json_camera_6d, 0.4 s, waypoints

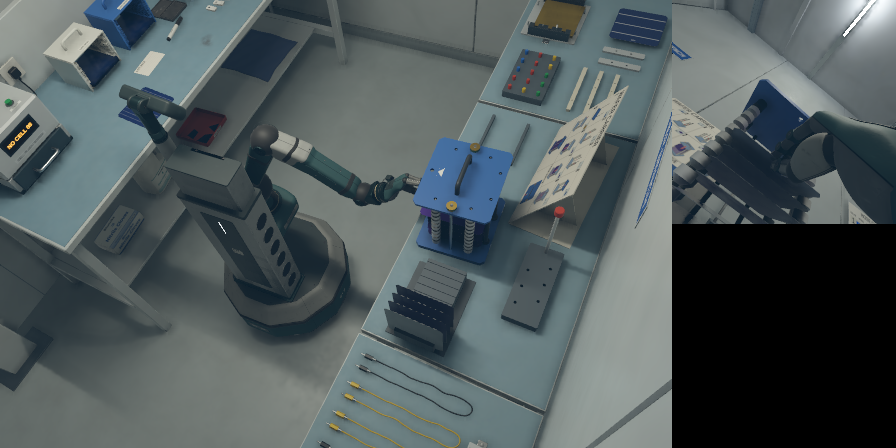R 283 -99 1702, 93 31 -19, -3 -47 -88, 0, tips 16 41 124, 24 52 125, 7 52 124. Base. Camera 1564, -16 -51 -85
{"arm": {"position": [0.283, -0.099, 1.702], "rotation": [0.361, -0.828, 0.429, -0.029, -0.470, -0.882], "gripper": 0.000, "thumb": [0.016, 0.041, 0.124], "index": [0.024, 0.052, 0.125], "middle": [0.007, 0.052, 0.124]}, "base": [0.000, 0.000, 0.000]}

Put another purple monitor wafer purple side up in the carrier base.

{"arm": {"position": [0.283, -0.100, 1.702], "rotation": [0.360, -0.828, 0.430, -0.027, -0.470, -0.882], "gripper": 0.005, "thumb": [0.016, 0.036, 0.124], "index": [0.024, 0.057, 0.125], "middle": [0.007, 0.057, 0.124]}, "base": [0.000, 0.000, 0.000]}
